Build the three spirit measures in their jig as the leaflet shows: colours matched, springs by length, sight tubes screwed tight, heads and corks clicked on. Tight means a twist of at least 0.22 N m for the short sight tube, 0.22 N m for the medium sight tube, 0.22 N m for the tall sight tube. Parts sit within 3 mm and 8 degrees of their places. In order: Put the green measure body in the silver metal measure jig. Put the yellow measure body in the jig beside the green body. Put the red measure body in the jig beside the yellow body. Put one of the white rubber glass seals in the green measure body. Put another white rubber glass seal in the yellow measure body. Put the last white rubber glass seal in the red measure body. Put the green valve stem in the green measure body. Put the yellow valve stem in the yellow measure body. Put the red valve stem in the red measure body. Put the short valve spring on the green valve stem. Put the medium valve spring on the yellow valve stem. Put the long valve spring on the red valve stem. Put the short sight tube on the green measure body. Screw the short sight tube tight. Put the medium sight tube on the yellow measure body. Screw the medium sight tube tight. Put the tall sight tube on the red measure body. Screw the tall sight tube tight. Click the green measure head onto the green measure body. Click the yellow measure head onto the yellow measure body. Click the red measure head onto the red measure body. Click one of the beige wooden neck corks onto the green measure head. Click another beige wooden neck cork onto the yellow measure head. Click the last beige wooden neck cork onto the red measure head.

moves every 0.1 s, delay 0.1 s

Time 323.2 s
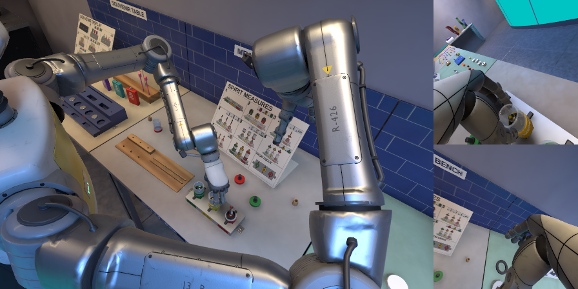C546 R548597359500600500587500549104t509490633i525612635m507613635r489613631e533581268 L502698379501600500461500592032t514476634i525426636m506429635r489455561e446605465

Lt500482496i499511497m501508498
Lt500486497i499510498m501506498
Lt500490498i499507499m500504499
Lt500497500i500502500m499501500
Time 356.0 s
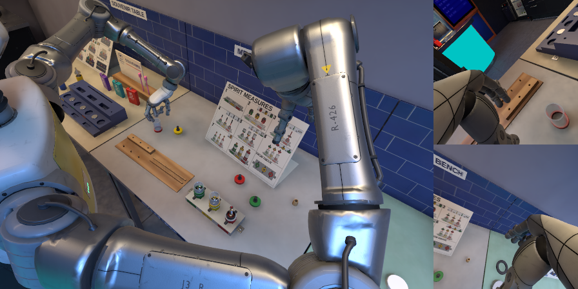C546 R548597360500600500587500549104t509490633i525612635m507613635r489613631e533581268 L437685481500600499582500557057t513486634i526413636m507412635r489457571e392584489

L475513536501487500500
L484519524501491501500
L492523510
L499518501
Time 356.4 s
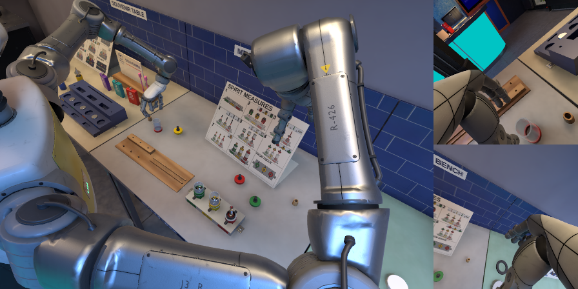C546 R548597360500600500587500549104t509490633i525612635m507613635r489613631e533581268 L428691495500600500571500570057t513486634i526413636m507412635r489457571e385585490

L500509498
hold
hold
hold
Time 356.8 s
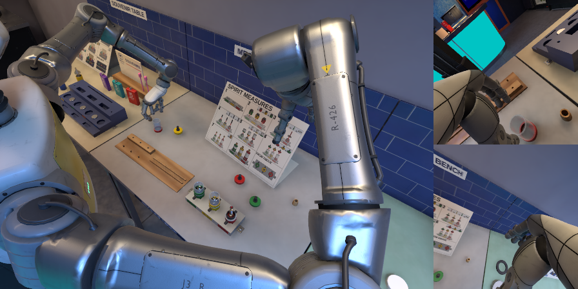C546 R548597360500600500587500549104t509490633i525612635m507613635r489613631e533581268 L428695494500600500572500570057t513486634i526413636m507412635r489457571e387588490

hold
hold
L502499498
L502498498
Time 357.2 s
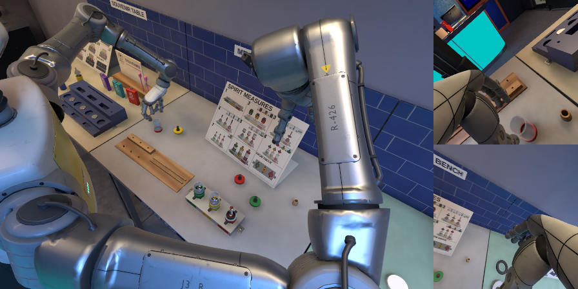C546 R548597360500600500587500549104t509490633i525612635m507613635r489613631e533581268 L428695494500600500572500570057t513486634i526413636m507412635r489457571e387588490

hold
hold
hold
L500508499
L500516500
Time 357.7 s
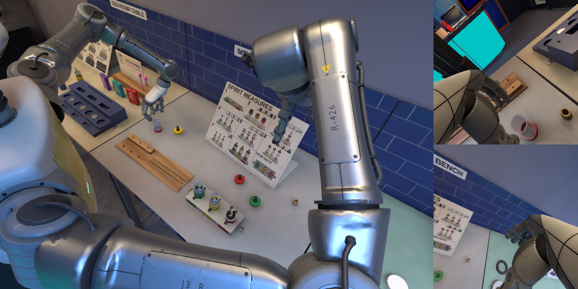C546 R548597360500600500587500549104t509490633i525612635m507613635r489613631e533581268 L429694494500600500572500570057t513486634i526413636m507412635r489457571e387588490

L499521499
L499521499
L499520499
L499515499
